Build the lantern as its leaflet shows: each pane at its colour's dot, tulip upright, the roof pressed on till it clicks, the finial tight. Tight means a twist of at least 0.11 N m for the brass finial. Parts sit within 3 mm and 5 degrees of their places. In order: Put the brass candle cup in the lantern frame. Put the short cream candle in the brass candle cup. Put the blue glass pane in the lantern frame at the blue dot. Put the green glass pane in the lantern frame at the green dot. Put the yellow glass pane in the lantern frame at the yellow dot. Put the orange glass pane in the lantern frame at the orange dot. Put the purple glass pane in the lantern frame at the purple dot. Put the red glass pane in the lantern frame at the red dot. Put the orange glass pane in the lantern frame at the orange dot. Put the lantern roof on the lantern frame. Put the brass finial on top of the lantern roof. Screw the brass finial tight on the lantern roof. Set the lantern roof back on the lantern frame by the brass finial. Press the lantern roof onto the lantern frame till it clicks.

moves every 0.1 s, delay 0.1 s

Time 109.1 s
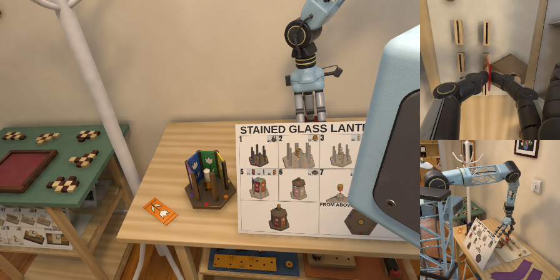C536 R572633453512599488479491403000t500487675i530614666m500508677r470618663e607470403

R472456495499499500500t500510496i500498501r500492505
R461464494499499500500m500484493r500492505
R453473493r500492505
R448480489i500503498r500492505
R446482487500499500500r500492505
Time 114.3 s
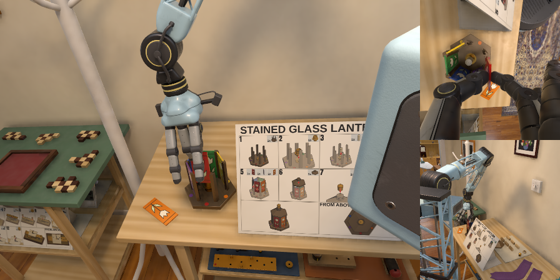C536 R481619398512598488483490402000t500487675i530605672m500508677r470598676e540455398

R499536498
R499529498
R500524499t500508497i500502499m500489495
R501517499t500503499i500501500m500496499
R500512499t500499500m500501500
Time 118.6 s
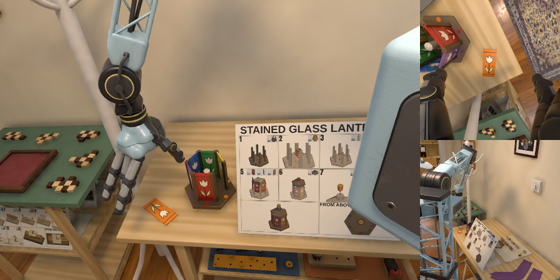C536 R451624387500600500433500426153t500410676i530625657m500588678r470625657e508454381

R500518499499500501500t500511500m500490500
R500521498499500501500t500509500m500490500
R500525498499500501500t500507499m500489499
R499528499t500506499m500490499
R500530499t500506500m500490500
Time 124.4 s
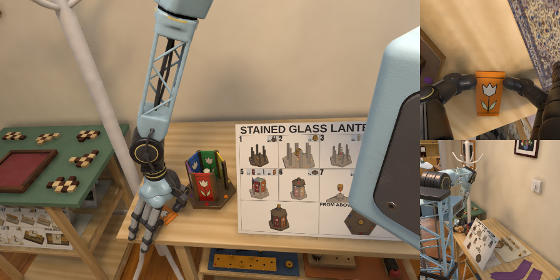C536 R451668387497600497433496426041t500467658i530612668m500531660r470611667e505495382

Ri500496503r500492505
Ri500495503
Ri500497502r500492504
Rt500504499i500500499r500492504
R501500499t500503499i500501499m500495498r500494504
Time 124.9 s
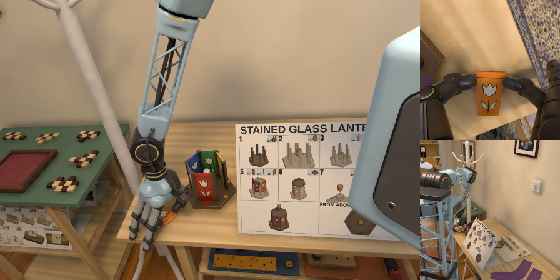C536 R451668387496600497433495426041t500467658i530605672m500531660r470607669e505495383

R501497499r500497502
R500494499m500496499r500499501
R499491499i500501499r500502499
R498489499i500503498r500504498
R498487500t500502499i500504498r500504498
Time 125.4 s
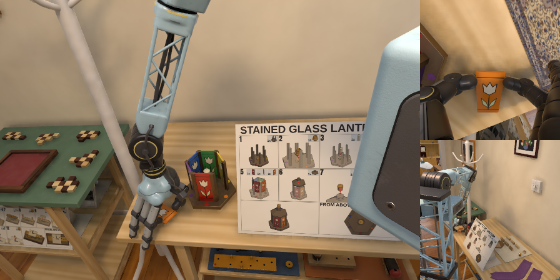C536 R451665387497600497433496426041t500467659i530606671m500531661r470606670e505493383

R497487500i500504498r500503498
R497487501i500503498r500502498
R496487501r500502498
R496486502
R495486503i500501499m500497498r500502499
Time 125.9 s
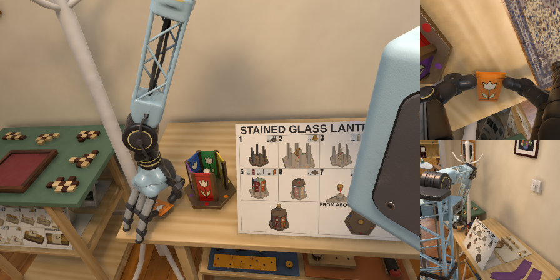C536 R449658389497600497433496426041t500467659i530611668m500531661r470610667e505487383

R495487503i500501499
R493487504
R492487505
R491487506
R491488506
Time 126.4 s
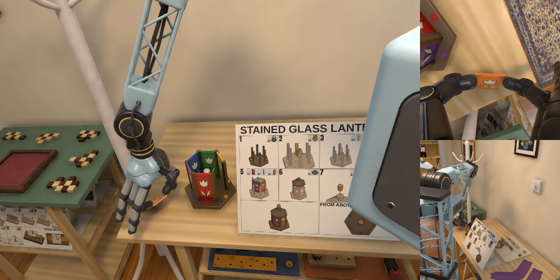C536 R446651392497600497433496426041t500467658i530612667m500531660r470612667e507483385

R490490507
R491491508
R491493507
R491494505
R492496504
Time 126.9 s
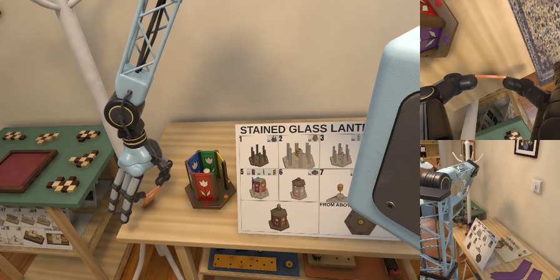C536 R442646396497600497433496426041t500467658i530612667m500531660r470612667e509482386

R493497504
R496498502
hold
hold
hold
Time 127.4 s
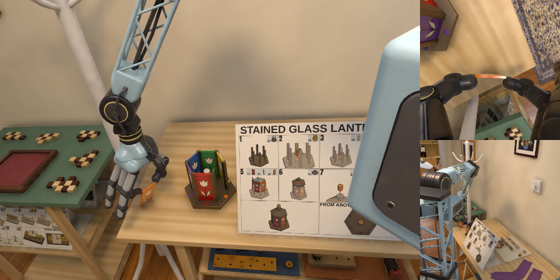C536 R439644398497600497433496426041t500467658i530612667m500531660r470612667e509482386

Rt500503499m500495499
Rt500504498i500497502m500494498r500497502
Ri500494504r500493504
Ri500492505r500492505
Ri500492505r500493504
Ri500494503r500495503
hold
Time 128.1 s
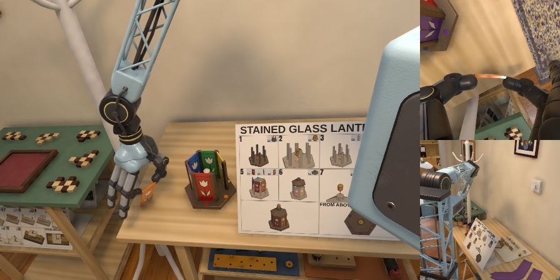C536 R439644398497600497433496426041t500467658i530605671m500531660r470605671e509482386

R500499498
R500497498i500499501r500498501
R500495498
R500494498
R501496498
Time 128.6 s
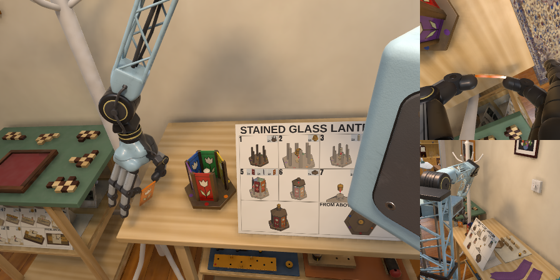C536 R439643398497600497433496426041t500467658i530601674m500531660r470601673e509481386

R500498498
R500500498
hold
hold
R502491499
R504482502500498499500
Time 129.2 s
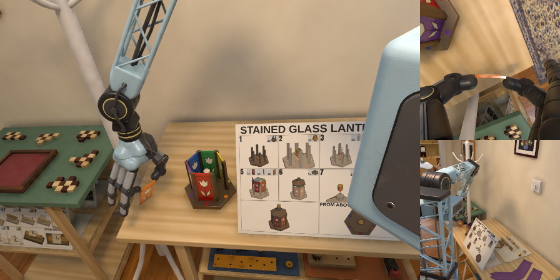C536 R439642398497600497433496426041t500467658i530600674m500531660r470601673e509480386

R508473510500494499500
R513473519499490498500
R520477533498485496500
R525485541498481495500
R529492545498478494500
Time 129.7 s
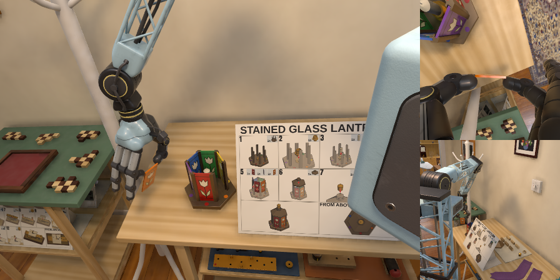C536 R445630405500600496444497417041t500467658i530600674m500531660r470601673e517473391

R529496545499477494500
R529497544499477494500
R530497544500477494500
R533497542501477494500
R535496539501476494500
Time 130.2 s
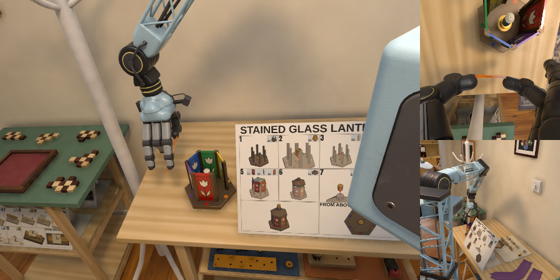C536 R460627429512599495481498402041t500467658i530600674m500531660r470601673e530479397

R537495536502475494500
R539495535503475494500
R542495532503475494500
R544495528503475494500
R547495523504474494500
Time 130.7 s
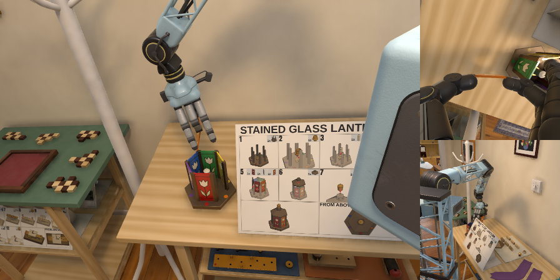C536 R480625448522598505524500403041t500467658i530600674m500531660r470601673e539478401

R551496519505474495500
R553495512505475495500
R555496506505476495500
R555496500505477496500
R555496498505477497500
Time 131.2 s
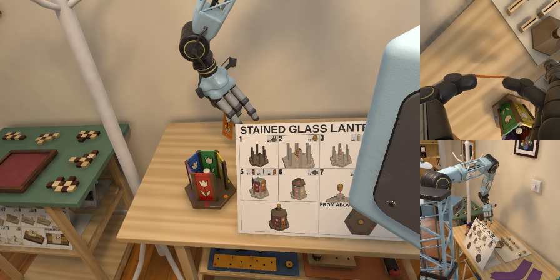C536 R507623457524594523565502424041t500467658i530600674m500531660r470601673e551465403

R555495496505477497500
R556496496505478497500e528481501
R552498495504480498500e525484500
R549500494504482498500e532492502
R544505494504483498500e543504505
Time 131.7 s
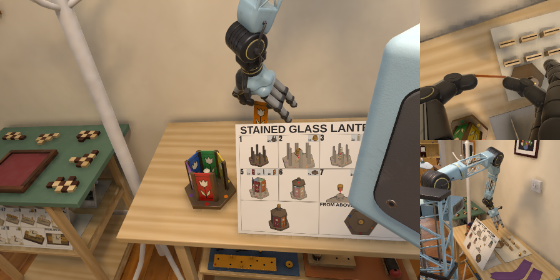C536 R534621457516591539589504455041t500467658i530600674m500531660r470601673e563451402

R543511495503484499500e550514507
R533518496503488500500e544522507
R521521495502492500500
R509521496
R503516498
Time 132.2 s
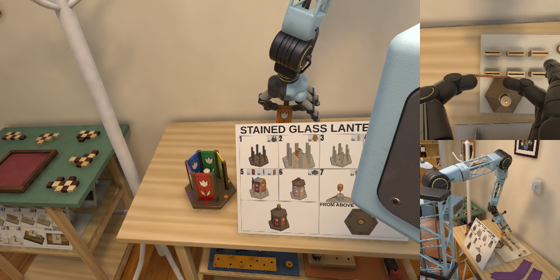C536 R552627455507588546598504478041t500467658i530600674m500531660r470601673e583456404

R501510498
hold
R500501498501500500500
hold
hold
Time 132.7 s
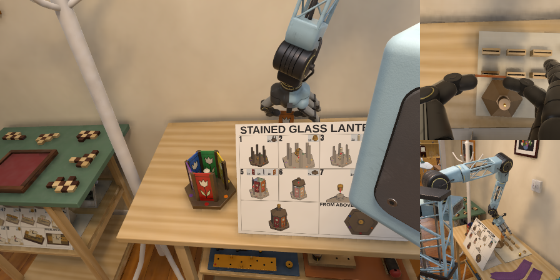C536 R553632455506588547598504479041t500467658i530600674m500531660r470601673e584460405

R500500499
R500501499500500499500
R499502499501499498500
hold
R499502498501500499500
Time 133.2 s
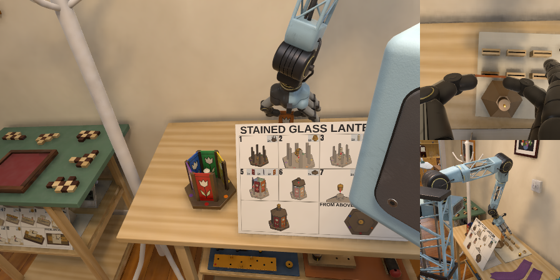C536 R553632455507588547598503480041t500467658i530600674m500531660r470601673e583461405

R500502498501500499500
R500502498500500498500
R500502499500500498500
R499501499501500498500
R500502498
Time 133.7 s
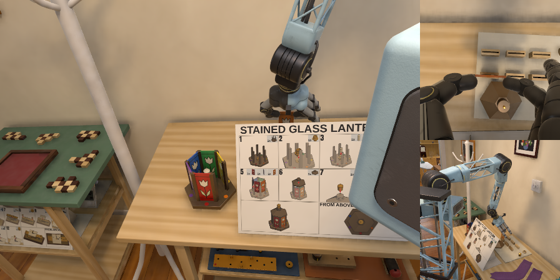C536 R553633456509587548598501480041t500467658i530600674m500531660r470601673e581462405

hold
hold
hold
R500501498
R500504497
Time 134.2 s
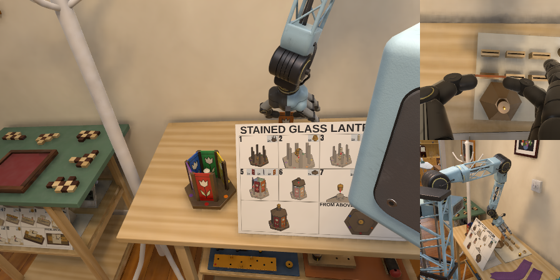C536 R553633456510587549598500480041t500467658i530600674m500531660r470601673e580462406

R500506497
R500507498
R500499498
hold
hold
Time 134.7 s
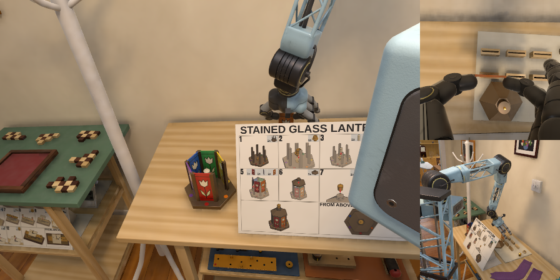C536 R553634455510587549598500480041t500467658i530600674m500531660r470601673e580464406

hold
hold
hold
R500500499
R500501500
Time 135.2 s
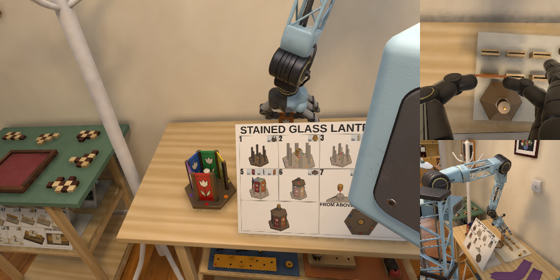C536 R553634455510587549598500480041t500467658i530600674m500531660r470601673e580463406

hold
hold
hold
hold
R500500498500501500500
R500501498
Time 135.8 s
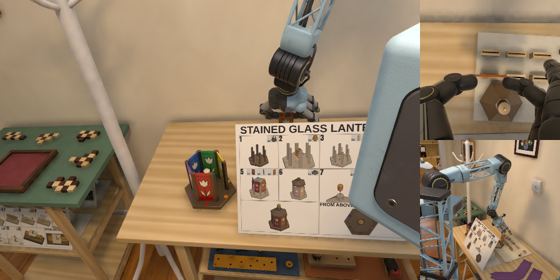C536 R553634456510587549598500480040t500467658i530600674m500531660r470601673e580463406

R500502499t500503500m500497500
R500499498t500499501i500524483m500501502r500524483
Rt500502501m500498502
R500499498t500504500m500497501
Rt500505500m500495500
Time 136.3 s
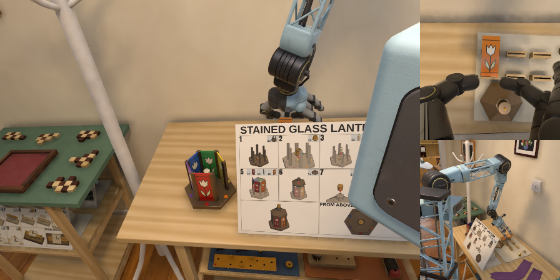C536 R553634456510587549598500480032t500470658i530617663m500526660r470617662e580463406

Rt500505500m500495500
Rm500495500
Rt500503500m500495500
Rt500503500m500495500
Rt500504500m500495500
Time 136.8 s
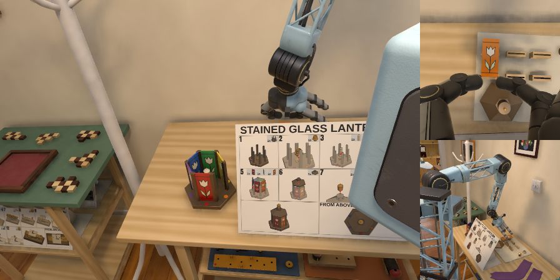C536 R553634456510587548598500480019t500476658i530624657m500518660r470624657e580463406

Rt500504500m500495500
Rt500504499m500495500
Rt500505499m500495500
Rm500495500
Rt500504500m500495500
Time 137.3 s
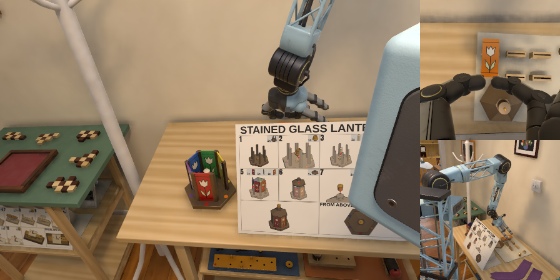C536 R553634456510587548598500480007t500481658i530624657m500511660r470624657e580463406

Rt500504500m500497500
Rt500497506m500505506
Rt500476518m500529518
Rt500448522m500559521
Rt500433513m500569513
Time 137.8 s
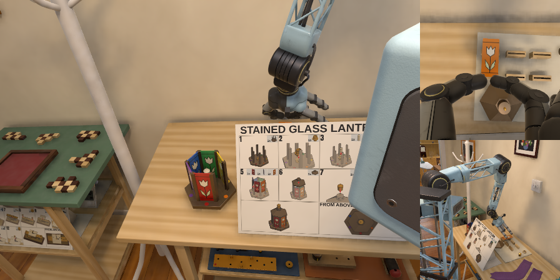C536 R553634456510587548598500480013t500479665i530624657m500515668r470624657e580463406

Rt500447503m500552501
Rt500469496
Rm500512496
Rt500492497
Rt500496498m500502498
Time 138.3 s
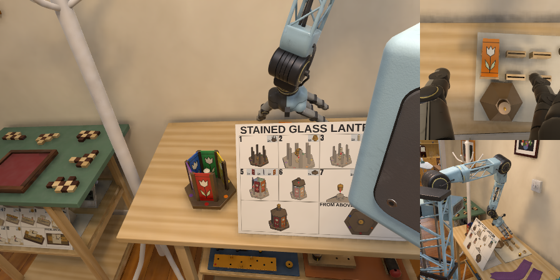C536 R553634456510587548598500480151t500412678i530624657m500586680r470624657e580463406

R501502502498500500500t500500498m500497499
R502504507496500501500t500506499m500493500
R503506511494500501500t500509499m500491500
R504507512492500501500t500510500m500490500
R503507512492500501500t500510500m500489500
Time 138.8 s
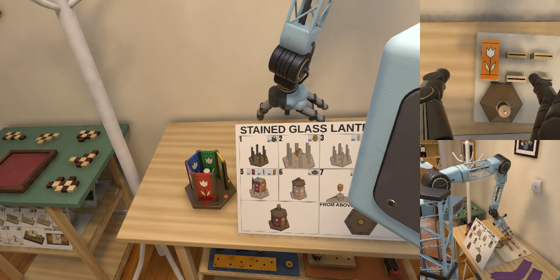C536 R554636459509589544598500480143t500415676i530624657m500582678r470624657e578463406

R504508510492500501500t500508500m500489500
R506510506491501500500t500506500m500489500
R505510506492501501500t500506500m500489500e423512490
R501507508495500502500t500507500m500489500
R502503508496500501500t500508500m500489500e418524483
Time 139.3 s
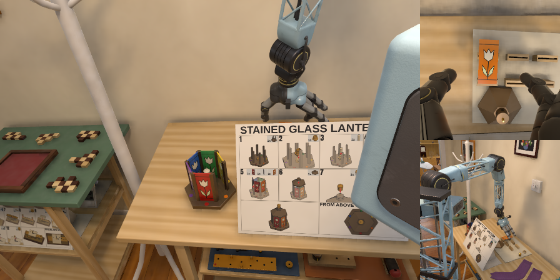C536 R555640465507595531598499479115t500427676i530624657m500565678r470624657e561463405

R504501506496500500500t500508500m500489500e420529481
R502502504496500499500t500509500m500489500e435533483
R502503505496500499500t500509500m500488500e455536487
R505508510493500500500t500509500m500490500
R505511517490500501500t500509500m500495500
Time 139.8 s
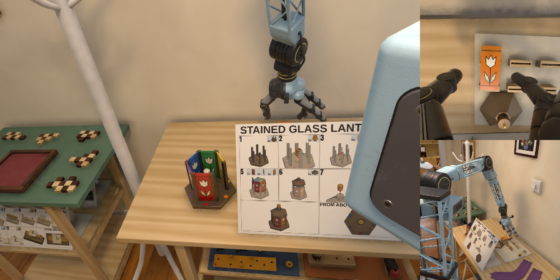C536 R555642470505597524598500479087t500438676i530624657m500548678r470624657e534470398

R504513518489500501500t500509500m500497500
R505512516491500501500t500509500
R506511514492500501500t500509500
R505510512493500501500t500500499m500497499
R502509509495500501500t500503499i500496504m500492499r500498502
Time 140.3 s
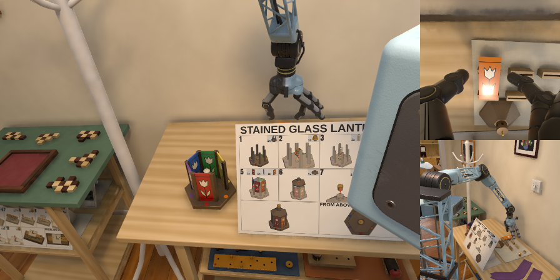C536 R558647478503600507598498479069t500450676i530624657m500542678r470624657e529490396

R501507506497500501500i500501500m500500499r500501500
R502505503498500501500t500505500m500502500
R502505501
R501504500i500501499
R499501500500500500500t500502500
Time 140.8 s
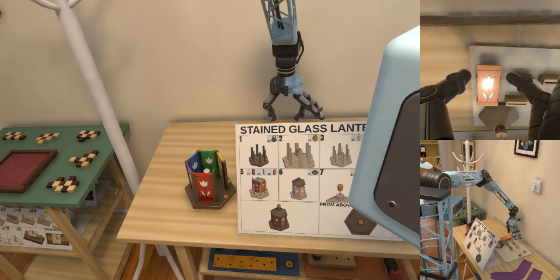C536 R559651482502600500598498479063t500454676i530623658m500541678r470626656e533499397

hold
hold
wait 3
R501499499
hold
hold
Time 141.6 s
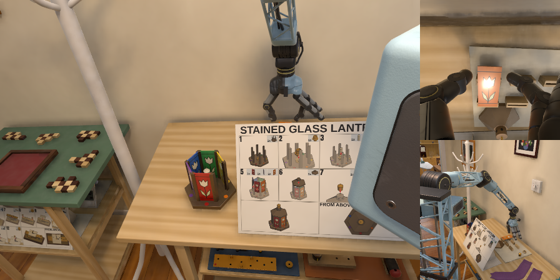C536 R558651482502600499598498479062t500456676i530623658m500541678r470625657e534500397

hold
R500502499
R500505499
R501508498
R500509498
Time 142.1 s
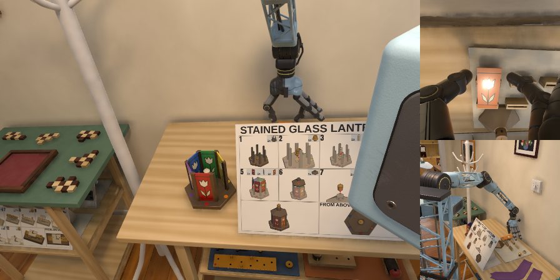C536 R559653482502600499598498479062t500456676i530623658m500541678r470625657e534502397

R500509498
R500508498
R501506498
R501504498
R501501498
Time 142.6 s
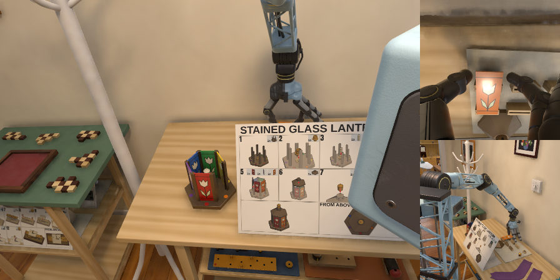C536 R559657482502600499598498479062t500456676i530623658m500541678r470625657e536506397

hold
Rt500502500m500499500
Rt500505500m500496500
hold
Rt500505500m500496500
Rt500505500m500496500
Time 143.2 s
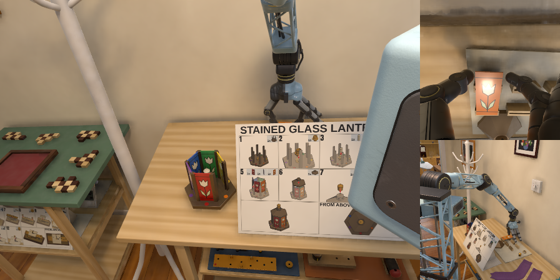C536 R559657482502600499598498479056t500459676i530623658m500538678r470625657e536506397

Rt500505500m500496500
Rt500505500m500496500
Rt500505500m500496501
Rt500502500i500501499m500497500r500499501
Ri500499501m500497499r500497503
Rt500501499i500497502r500495504
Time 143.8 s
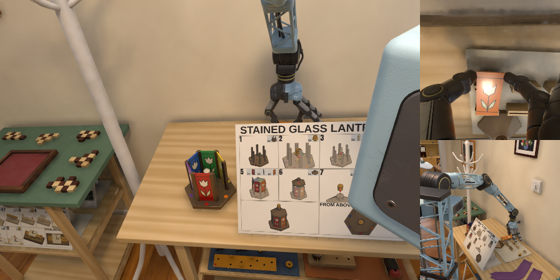C536 R559657482502600499598498479047t500464676i530623659m500535678r470625657e536506397

Ri500497502r500495504
Ri500498502
Ri500495504r500495504
hold
Rt500503500i500497502r500495503
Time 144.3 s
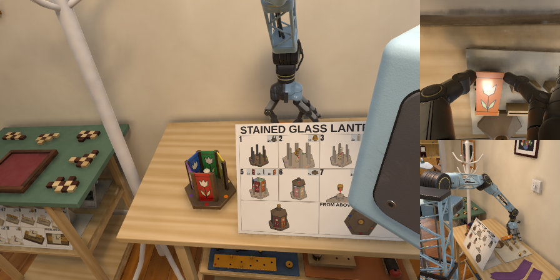C536 R559657482502600499598498479047t500464676i530618663m500534678r470618663e536506397

Ri500498501
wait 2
R500497499
R500494499
R500491498
R500488497
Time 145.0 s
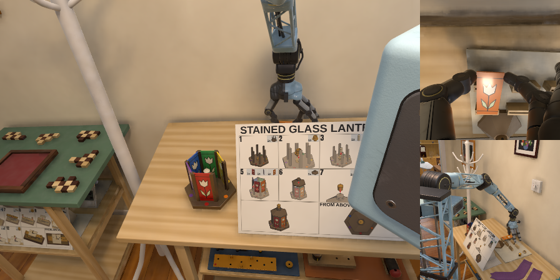C536 R559657482502600499598498479047t500464676i530614665m500535678r470614665e536505397

R500485497
R500483496
R500483494
R500483492
R499482492500499500500
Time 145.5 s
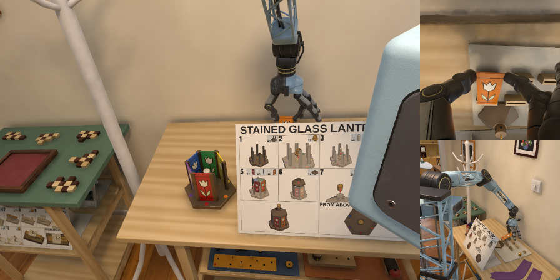C536 R559650481502600500598498479047t500464676i530614665m500535678r470614665e533497398

R499483491
R498484489e501497500
R497485488e499498499
R496486487
R497487487
